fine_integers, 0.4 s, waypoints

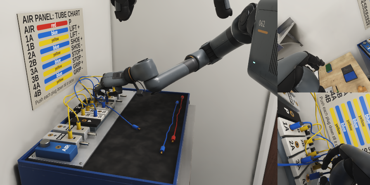R 608 -336 73, 35 -51 -79, 94 15 32, 5, tips 17 31 107, 25 62 109, 6 44 75, -13 41 67. L 421 331 441, 0 0 -100, -100 0 0, 96, tips 17 13 122, 29 -106 123, 6 -107 125, -18 -107 121. Base. Camera 460 652 453, 1 -94 -35, -100 -1 0
60776,-33580,7311,17080,18100,-1797,547,1693,3086,10728,2531,6186,10864,560,4379,7526,-1312,4057,6732,42114,33150,44137,-22214,22211,-50,9600,1685,1264,12196,2906,-10598,12349,560,-10690,12459,-1799,-10703,12099,0,0,0

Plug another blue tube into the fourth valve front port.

60887,-33664,7617,17376,18436,-1381,632,1699,3067,10760,2546,6145,10866,560,4384,7544,-1310,4050,6678,42120,33154,44123,-22219,22215,16,9600,1684,1263,12196,2906,-10597,12349,560,-10689,12459,-1799,-10703,12099,2,0,-7
